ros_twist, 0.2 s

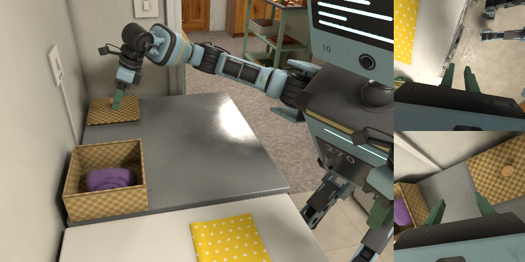R 572 -569 122, 36 -17 -92, -56 -83 -7, 70. L 396 159 137, 0 -1 -100, -97 25 0, 24. Base. Camera 873 237 558, -51 -66 -55, -80 60 1

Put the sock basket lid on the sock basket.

right_twist: {linear: {x: -0.097, y: -0.203, z: -0.058}, angular: {x: 0.00, y: 0.00, z: 0.00}}
right_gripper: {position: 0.070}
left_twist: {linear: {x: 0.000, y: 0.000, z: 0.000}, angular: {x: 0.00, y: 0.00, z: 0.00}}
left_gripper: {position: 0.024}
cmd_vel: {linear: {x: 0.000, y: 0.000}, angular: {z: 0.00}}
